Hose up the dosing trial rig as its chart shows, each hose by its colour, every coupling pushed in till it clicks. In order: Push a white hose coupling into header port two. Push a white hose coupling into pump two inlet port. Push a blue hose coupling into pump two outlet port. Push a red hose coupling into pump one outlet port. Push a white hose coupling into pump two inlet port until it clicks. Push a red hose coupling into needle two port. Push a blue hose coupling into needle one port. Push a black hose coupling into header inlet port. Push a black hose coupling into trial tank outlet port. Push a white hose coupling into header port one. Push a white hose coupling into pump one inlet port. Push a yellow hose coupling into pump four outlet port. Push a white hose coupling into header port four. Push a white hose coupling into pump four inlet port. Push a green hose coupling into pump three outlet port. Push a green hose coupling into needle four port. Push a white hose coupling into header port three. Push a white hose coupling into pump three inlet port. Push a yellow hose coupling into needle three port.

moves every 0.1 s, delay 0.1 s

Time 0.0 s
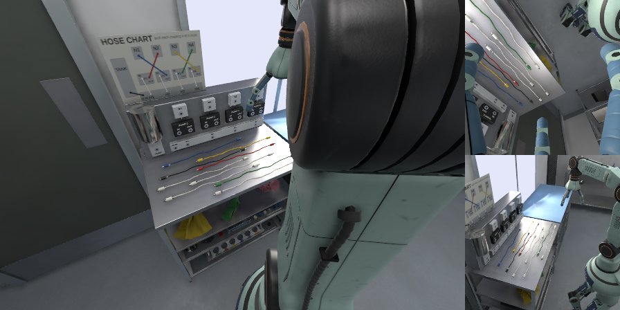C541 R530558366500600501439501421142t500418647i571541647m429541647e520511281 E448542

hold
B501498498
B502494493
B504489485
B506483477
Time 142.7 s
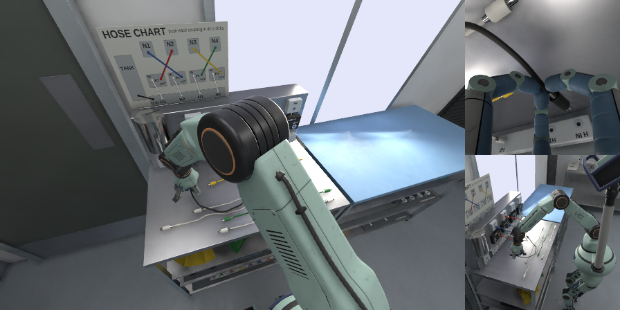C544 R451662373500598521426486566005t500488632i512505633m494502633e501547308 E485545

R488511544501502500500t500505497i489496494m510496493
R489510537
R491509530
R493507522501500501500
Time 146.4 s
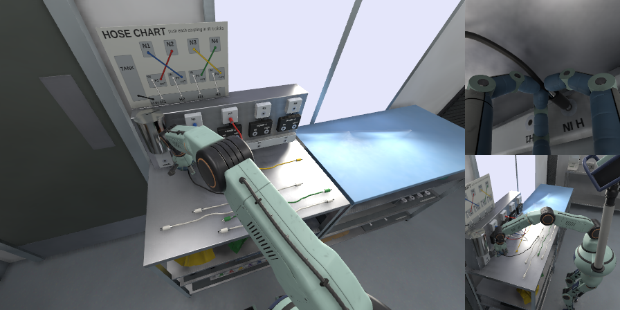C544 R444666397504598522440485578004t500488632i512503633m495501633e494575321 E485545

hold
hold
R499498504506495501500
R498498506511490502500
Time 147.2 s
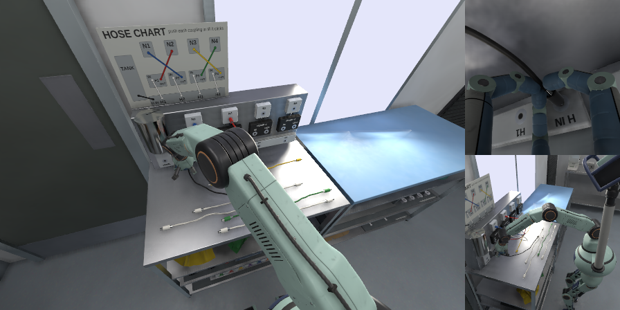C544 R443666399495592540428469562005t500488631i514501632m495498632e496566318 E485545

R495499511501499501500
R495499512
R495497512
R495495511m509502495
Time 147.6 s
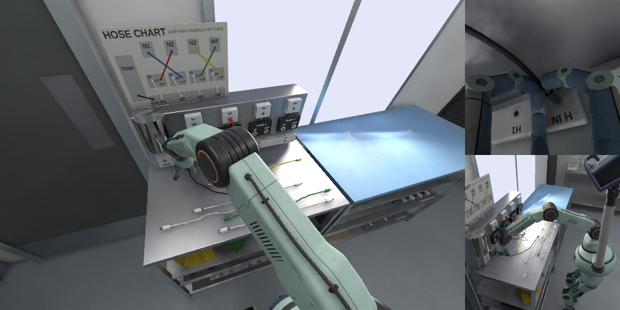C544 R442666401494591541428468561007t500486631i514498632m495496631e495566319 E485545

R493498509
R493504506500500500500
R496505507
R498506508
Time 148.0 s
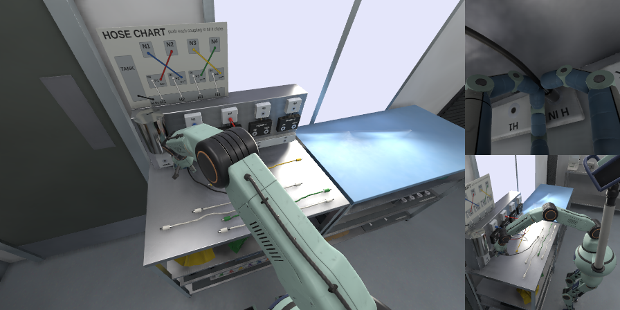C544 R441665402494591541428468561007t500487631i514498632m494496631e495567319 E485545

R500504509
R501502509
R498501508
R495501507
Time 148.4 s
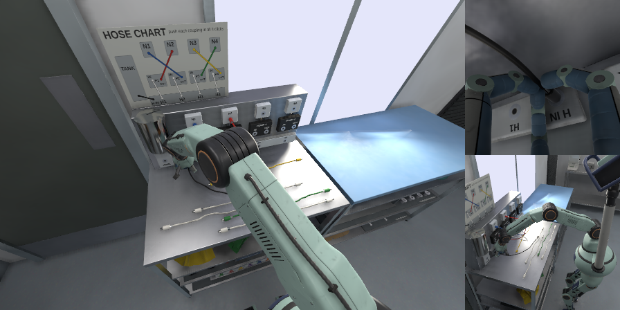C544 R443665402494591541428468561007t500487631i514499632m495496631e496567319 E485545

hold
hold
R497501504i488500495m509501496
R498501501t500503499i492503497m504504498
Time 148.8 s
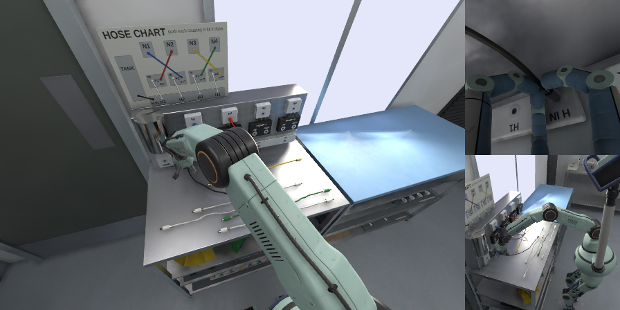C544 R442665401494591541428468561007t500487631i514499632m494496631e495566319 E485545

R500499497497500499500t500496500i499507499m494509500
R502497494493500498500t500492501i505510500m487513501
R503495491490500497500t500490502i505512501m486511502
R504494489489501497500i505509501m488510502
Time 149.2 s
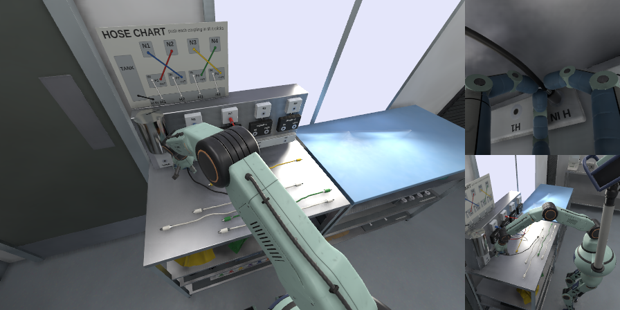C544 R443664398497594533427475564021t500480632i517508632m484507632e496566318 E485545

R502496493492501498500i502504501m496504501
R501499497
Rt500501500i500499500
Rt500501500m501499500
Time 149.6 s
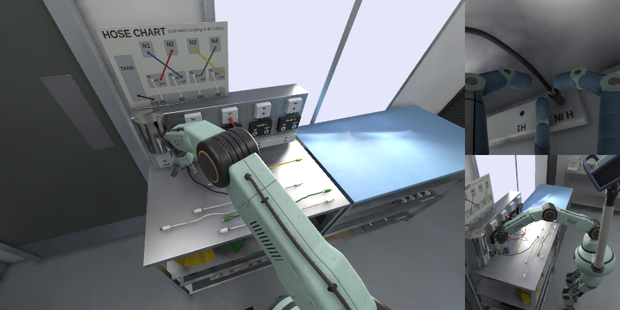C544 R444663396499596527427481566030t500477633i519512633m480512633e496567319 E485545

R500498499
R501486496
R503472491500501500500
R506459485499502500500
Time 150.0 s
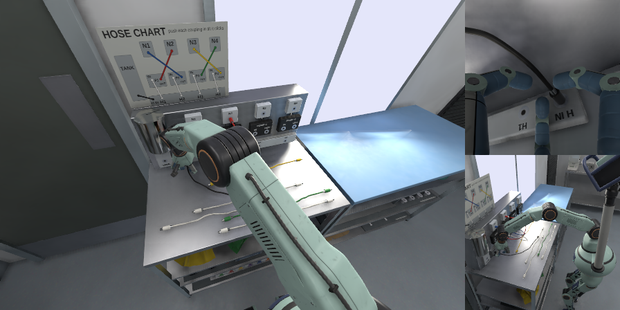C544 R444659394499596527428481566028t500478633i519511633m481511633e498562317 E485545

R508451481498502499500
R511445479498503499500
R514444477497503499500
R518445476497503498500
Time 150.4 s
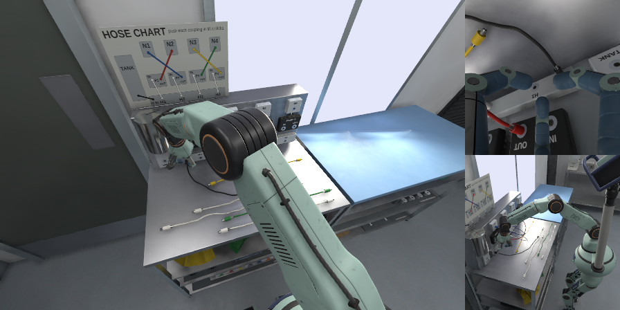C544 R450635385500597524430483570028t500478633i519511633m481511633e504545308 E485545

R522445475497504498500
R528448475497504499500
R534452476496504499500
R540457478495504498500
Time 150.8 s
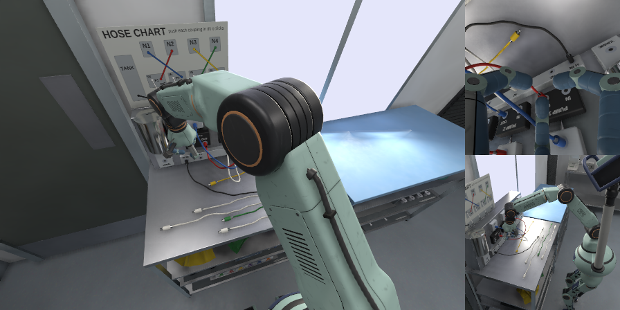C544 R459615375502598521433486573028t500478633i519511633m481511633e515530298 E485545

R546461479495505498500
R551469483496506498500
R556474488496506498500
R560479493496506499500
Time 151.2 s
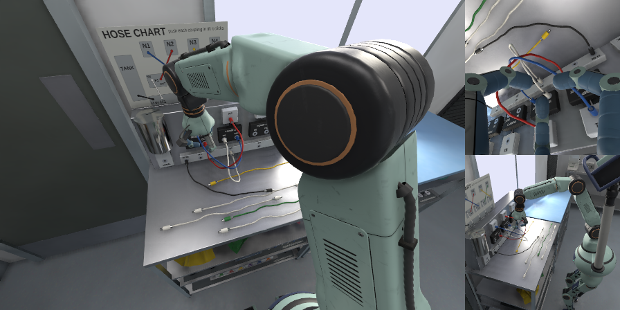C544 R480600367506599516439491579028t500478633i519511633m481511633e528520287 E485545

R562485498496506499500
R563493503496506499500
R562502507497507499500
R558516511497507498500
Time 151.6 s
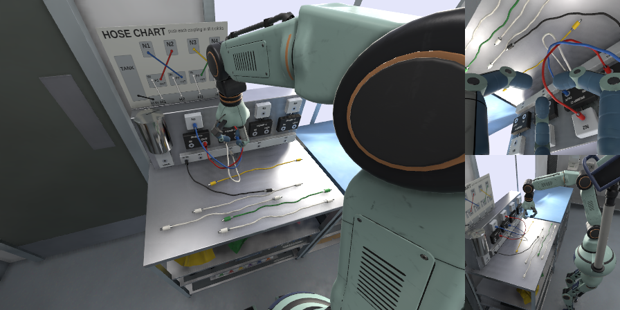C544 R507595367507599510446495584028t500478633i519511633m481511633e537516282 E485545

R552529513497506498500
R544542515498505499500
R535550514499504499500
R525555513500503499500
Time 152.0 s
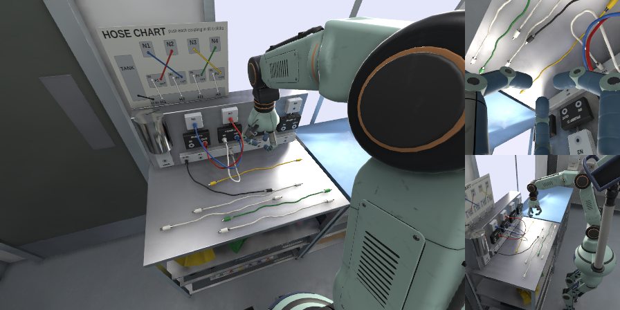C544 R528609372509599505453499588028t500478633i519511633m481511633e540519290 E485545

R517559512
R511559511500501500500
R507556509500501500500
R503549507
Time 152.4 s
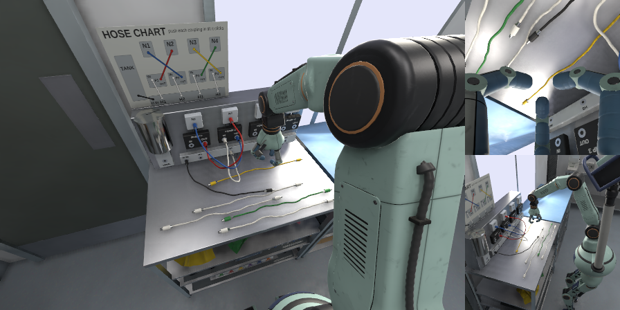C544 R535637378509600504456500590028t500478633i519511633m481511633e540527303 E485545

R501540506
R500532504
R500525503
R499514502
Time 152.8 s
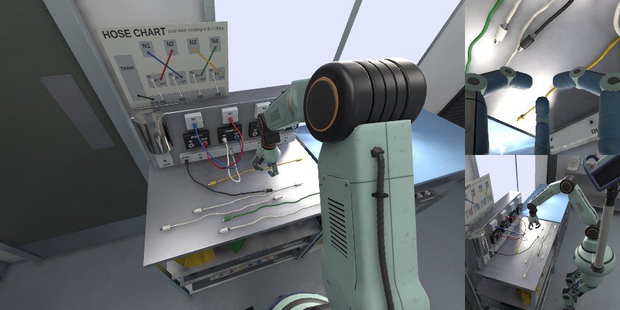C544 R535650380509599504456500590028t500478633i519511633m481511633e539533311 E485545

hold
R500500500
hold
R500502499500501500500t500504500i496498500m504498500
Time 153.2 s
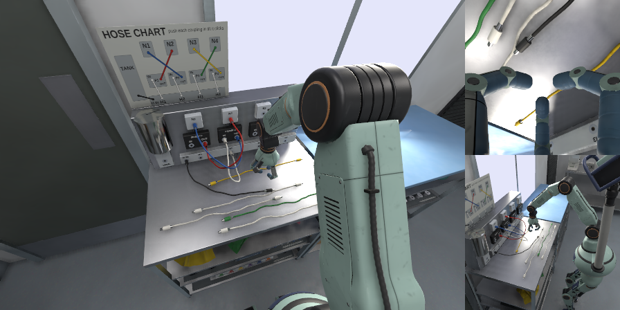C544 R535653380509599505456500590028t500478633i519511633m481511633e539534312 E485545

R498511495500507500500t500502498i497498498m503499498
R495522490500512500500t500503500i497498500m503499500
R494531487500515499500t500501499i497499499m502499499
R495535486500516499500t500501501i499500501m501499501
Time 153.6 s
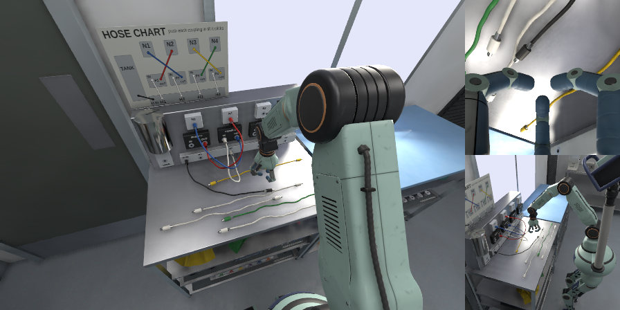C544 R534661376510599503470500595021t500481632i516509632m484509632e537536315 E485545

R496533488500514500500t500501499i497499499m503498499
R498528491500510500500t500499500i500500501m500500501
R499523495500506500500t500500501
R500517498500503500500t500500501
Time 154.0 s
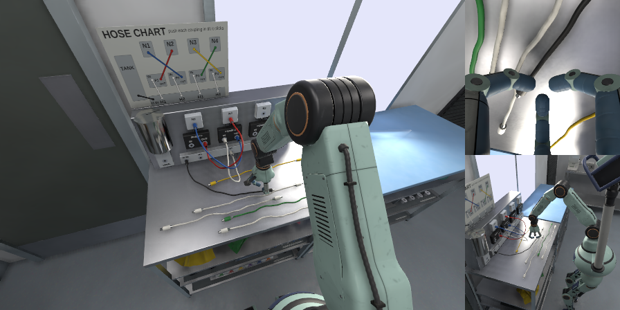C544 R532674372511599501486500599019t500481632i515509633m485509632e535542320 E485545

R501509499i501500500
hold
hold
R500502500
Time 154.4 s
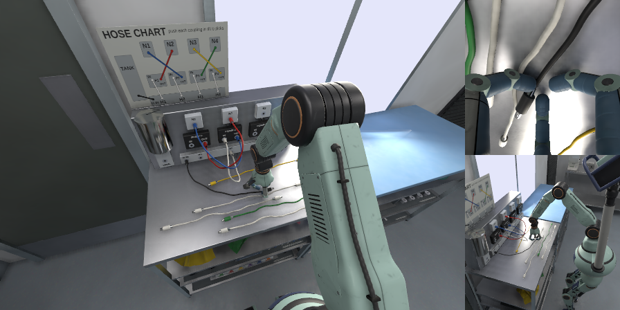C544 R532676372511599501487500599019t500483632i514509632m485509633e535543321 E485545

hold
Rt500504501i497498501m505497500
hold
Rt500504501i497498501
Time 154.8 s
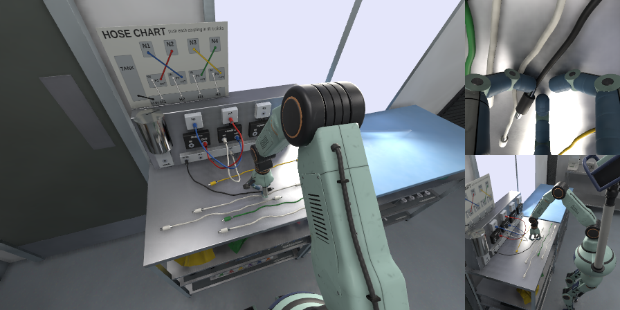C544 R532675372511599501487500599013t500486632i512508632m488507633e535543321 E485545

Rt500504501i497498501m505497500
Ri496498501m505497500
Rt500501501i496498501m505497500
Rt500498500i496497500m505497499
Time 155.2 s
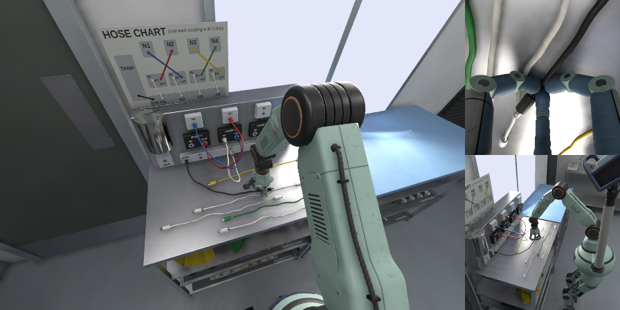C544 R532675372511599501487500599005t500488632i509506633m493505634e535543321 E485545

Rt500498500i495497500m505496499
Ri495497499m505496499
Ri497499500m505496499
Rt500502500i497499498m503497497
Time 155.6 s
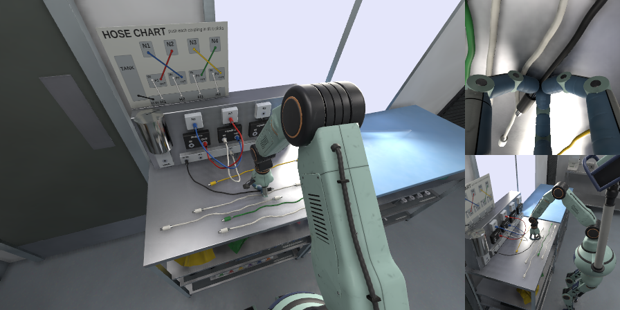C544 R532675372511599501487500599002t500486632i507503634m496503634e535543321 E485545

R501503499500500500500t500505498i494497495m506496494
Rt500507497i491495493m509494492
Rm509494492
hold
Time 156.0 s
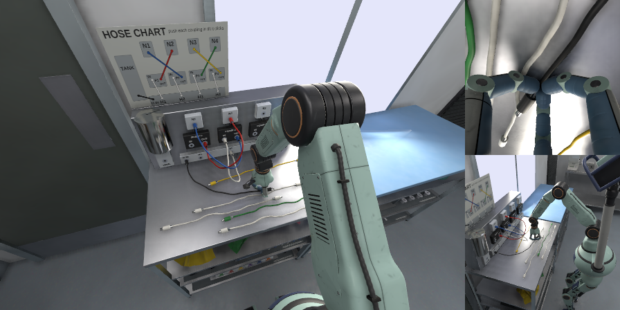C544 R532675372511599501487500599001t500487632i507504633m496504633e535543321 E485545

R500502500
hold
R500499500
R500494500
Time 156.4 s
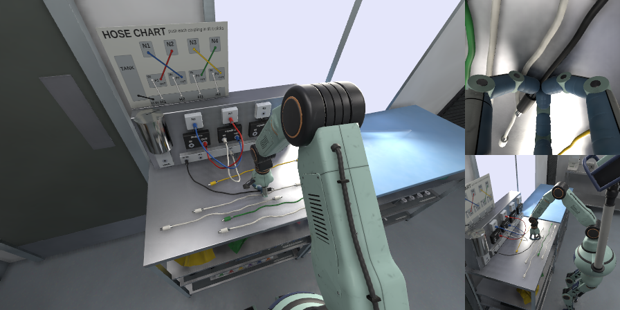C544 R532675372511599501487500599001t500487632i507504633m496504633e535543321 E485545

R500486498
R500477495500499500500t500504498i493496495m506495495
R496470486500497500500t500502499i495497497m504496496
R491468475500495500500
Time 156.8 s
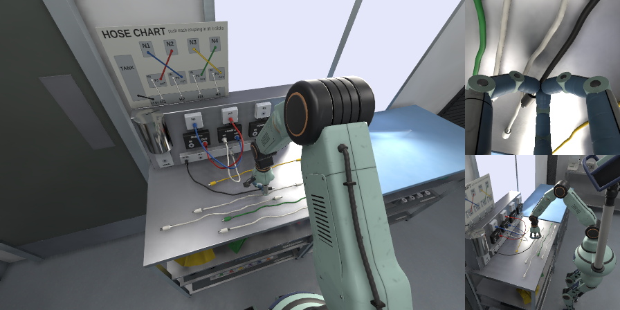C544 R532666369511599502485500599001t500487632i507504633m496503633e536537314 E485545

R480475464500492499500
R469483457500489499500t500504498i494497496m506497496
R459490460500488499500i493497495m507496494
R453494466500487498500t500505497i492496495
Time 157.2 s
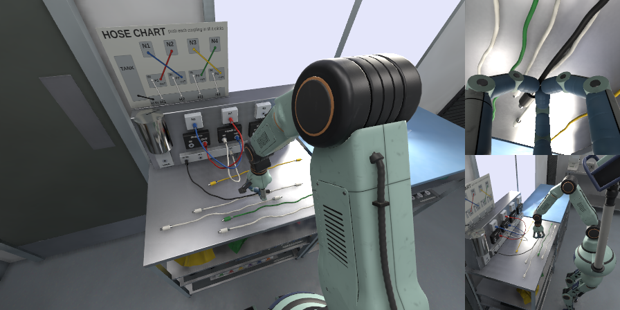C544 R519658353512599505470499596001t500487633i507503633m496503633e531527301 E485545

R447497470499486498500t500506496i491496494m508495493
R446498474499485499500i490495493m509495492
R444499478500485499500t500507496m509494492
R443499480500484499500
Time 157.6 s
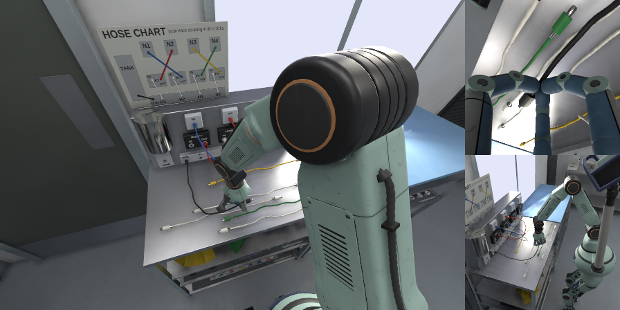C544 R496657341514599508450500587001t500487633i507503633m496503633e521526295 E485545

R442499481500483499500
R442500483501482500500m509494492
R442500486501480500500
R442500491501478499500
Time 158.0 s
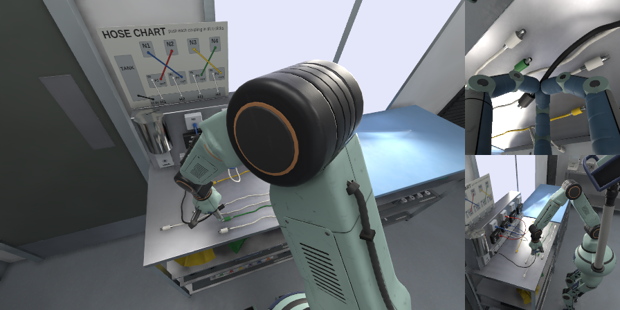C544 R474656334513598512431500573001t500487633i507503633m496503633e509529291 E485545

R441501500501475499500
R441502509502472499500t500506496i492496494m508495493
R446502522502470500500t500505497i492496495m507495494
R453502535502470500500t500506496i492496494m508495493
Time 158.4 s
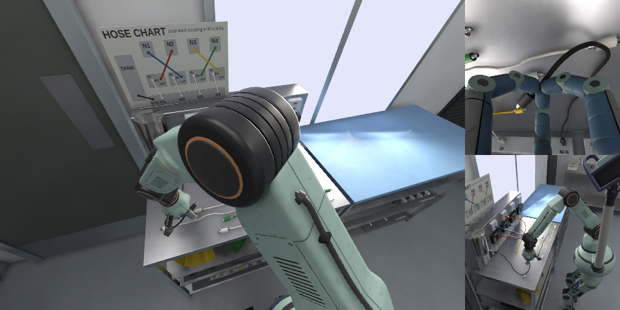C544 R446656337509598520407501536001t500487633i507503633m496503633e497538292 E485545

R461503546503470500500i491495494m509494493
R467504552503472501500i490495493m510494492
R473505554503475502500
R478505554503478502500t500507496
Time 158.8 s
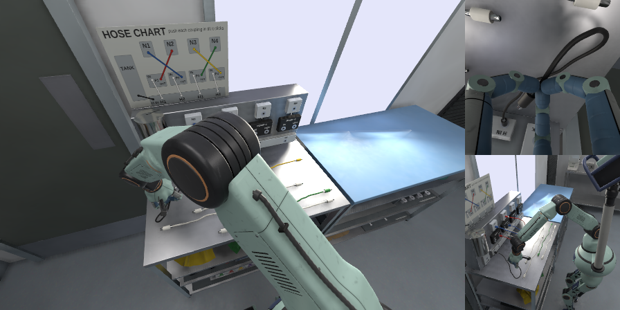C544 R430658357500597525400501495001t500487633i506503633m496503633e490550300 E485545

R483505551502483501500
R487506545502488501500
R489506538502491501500
R492505531502494501500
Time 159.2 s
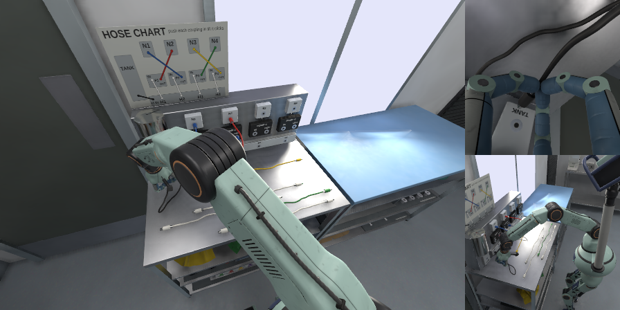C544 R423660376494596526403501475001t500487633i506503633m496503634e488564309 E485545

R495504524501497501500
R496503517t500506496i491496494m509495493
R498502509t500504497i494497496m506496495
R499501503t500503498i495497497m505497496
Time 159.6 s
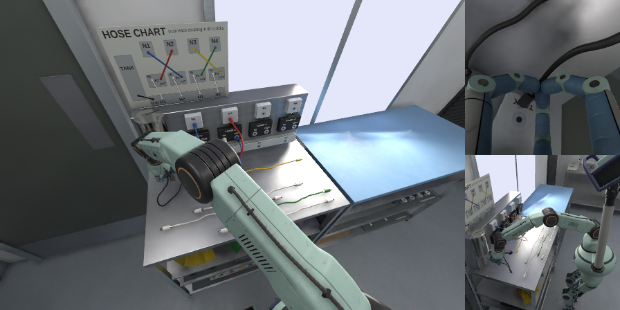C544 R421661383493596526404500472001t500487633i506503633m496503634e486572313 E485545

hold
hold
hold
hold
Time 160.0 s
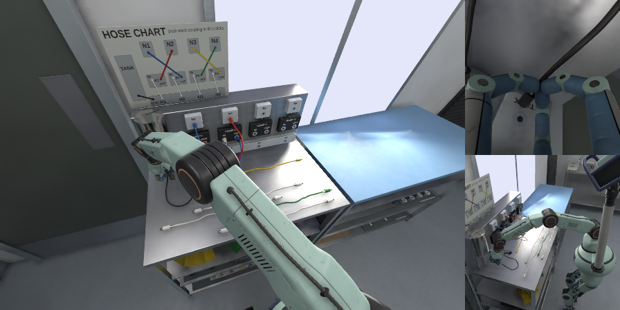C544 R421661384493596526404500473001t500487633i507503633m495502634e486572313 E485545

hold
R497497504
R494494507
R493493507
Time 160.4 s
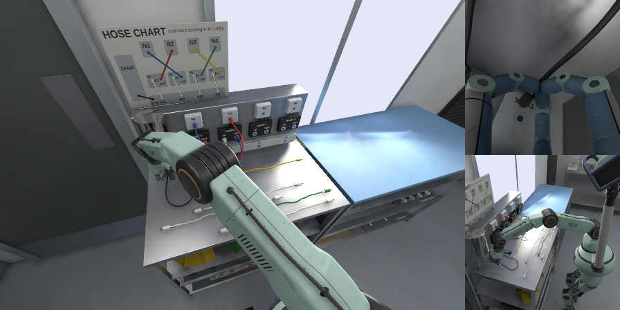C544 R420660385493596526404500472001t500487633i507503633m495502634e486574313 E485545

R493494506
R495497505
R497501505
R498502505
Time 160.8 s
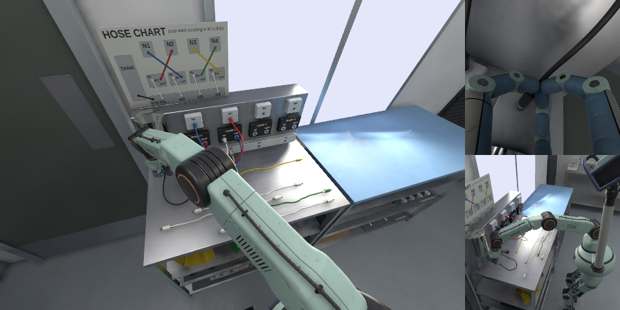C544 R418659387493596526404500473001t500487633i507503633m495502634e485578314 E485545

R498503505
R498500506t500504497i494497496
R498500506t500505497m507496495
R499499506i493496495
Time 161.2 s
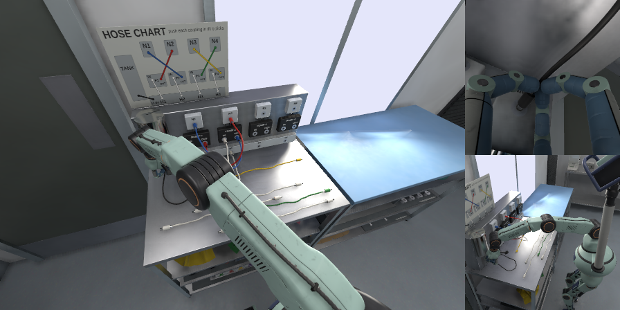C544 R417660389493596526404500473001t500487633i507503633m495502634e484582315 E485545

Ri494497496
hold
hold
R499497507
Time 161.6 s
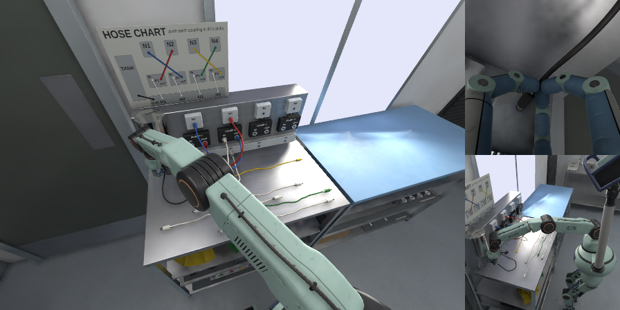C544 R417660389493596526404500473001t500487633i507503633m495502634e484583315 E485545

R498497509502499501500
R498496510505499502500
R499493510508499502500
R499492512509499503500
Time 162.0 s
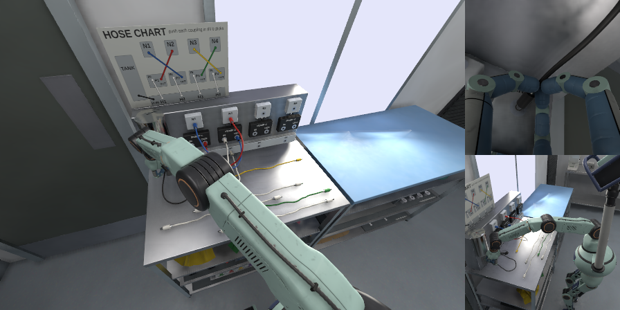C544 R417660390492595531404501472001t500487633i507503633m495502634e484579314 E485545

R498494515508499503500
R498496517506499502500i493496496
R497495519505499502500i492496495m508496494
R496495521t500506496i491496494m509495493
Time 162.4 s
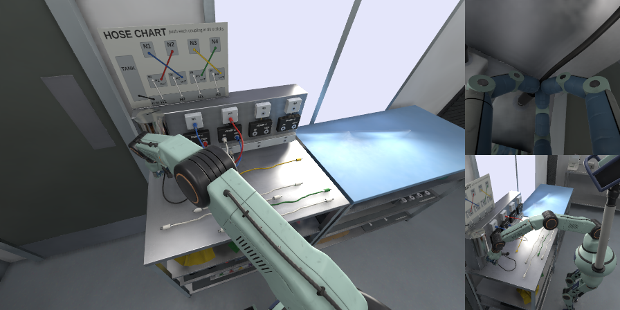C544 R417659391490592538404500473001t500487633i506503633m496503633e485574314 E485545

R496494523t500507496i491495494
R496492523i490495493m510494492
R495491523t500507496
R499504505500500500500
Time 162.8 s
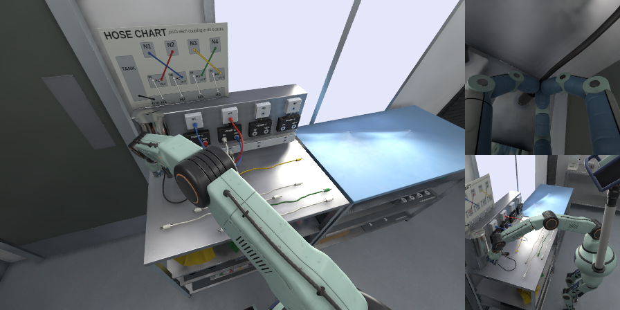C544 R416658391490592538404500473001t500487633i506503632m496502633e484575314 E485545

hold
hold
hold
hold
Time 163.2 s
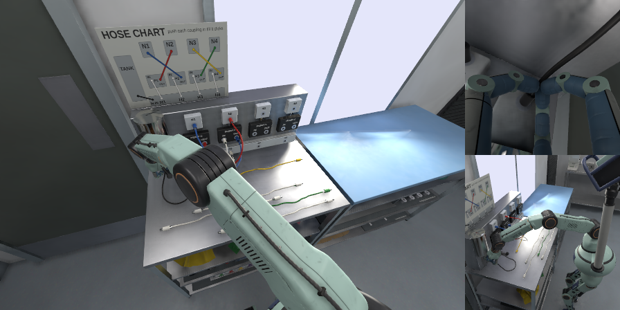C544 R417659390490592538404501474001t500487633i506503632m496502633e485574313 E485545

R499504502
R500504500t500506497i492496495m507496494
R500503496t500500498i500501497m499501497
R501502496498499500500t500494500i509506500m489507500
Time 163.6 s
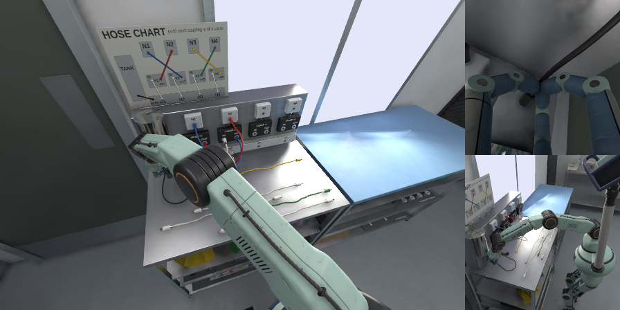C544 R417659389490592538404500473003t500486632i507504631m494503632e485573312 E485545

R501499498496499499500t500491500i512508500m486508500
R502495499495499498500t500491501i514508502m488507501
R503492499494499498500t500496500i508504501
R503493498495499499500t500499500i503501500
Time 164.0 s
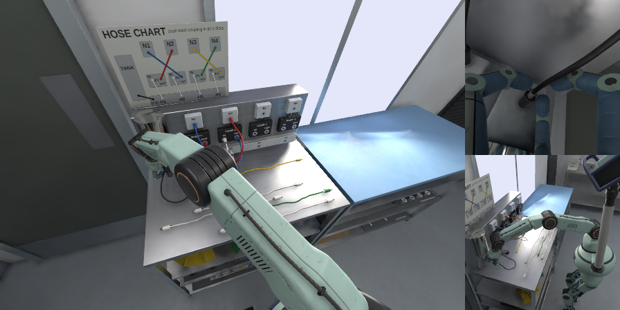C544 R418658388492595530404501471027t500477632i520511632m484511632e485575313 E485545

hold
R501496501i499500500m496500500
hold
Rm496500500
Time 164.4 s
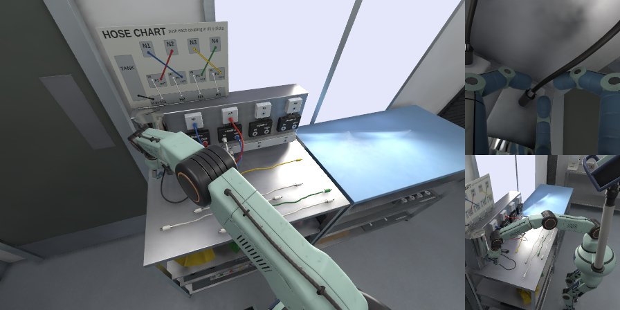C544 R418657388492595529404501471028t500478632i519511632m482512632e485575313 E485545

R502494497499498501500m496499501
R505484489497496501500m496499501
R508477476494493500500
R511476463492489500500m501500500
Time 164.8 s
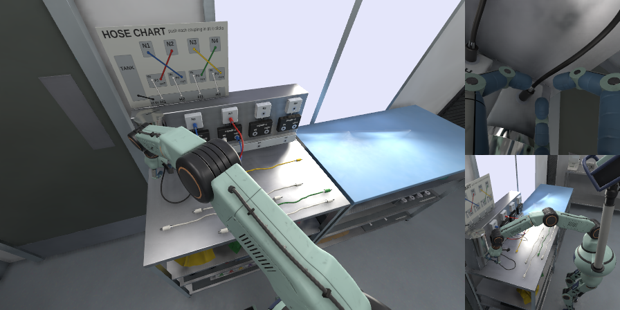C544 R420651382490596525406499465030t500478632i519511632m479511633e488566311 E485545

R515482453490487500500m502500500
R518490445489486499500
R519497441490485498500
R519501439492485498500
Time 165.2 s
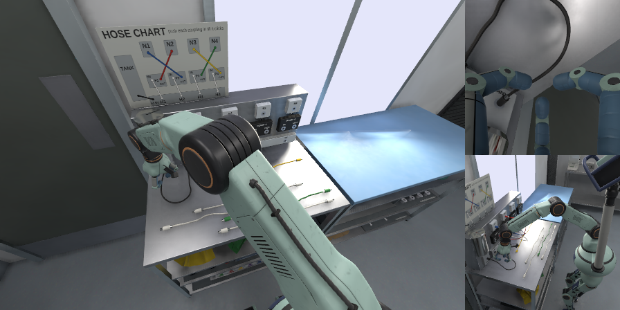C544 R428647356487599508417494444029t500478632i519511632m481511633e495548303 E485545

R518505442493486498500
R517510446494486498500
R515517454495488498500
R511524464496491499500
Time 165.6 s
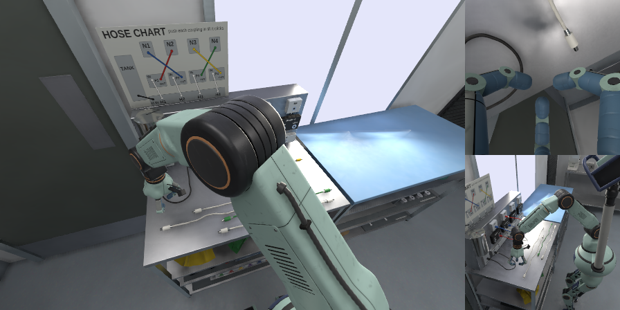C544 R435651337489599500428492432029t500478632i519511632m481511633e499538296 E485545

R507527477497495499500
R504526488499497499500
R502519495
hold
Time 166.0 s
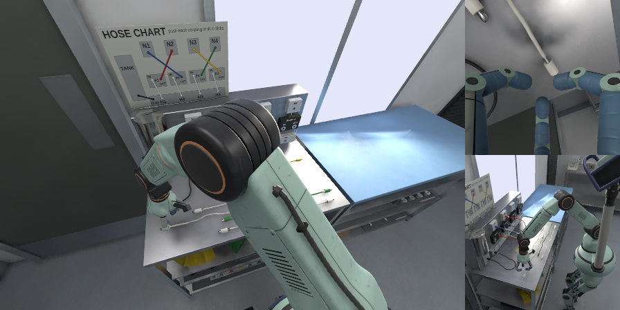C544 R437662330490599497431491428029t500478632i519511632m481511633e497541296 E485545

R500501500
hold
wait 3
R500500499
hold
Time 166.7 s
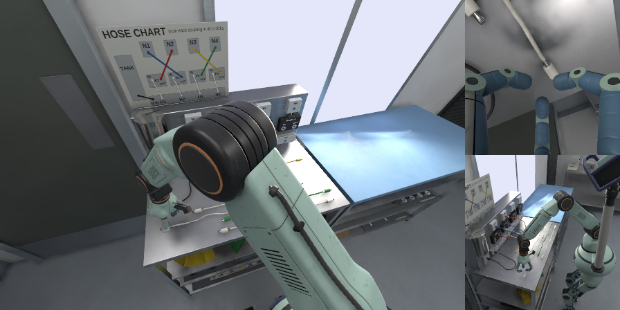C544 R437662330490599497431491428029t500478632i519511632m481511633e497541296 E485545

hold
hold
R504511501
R508522501
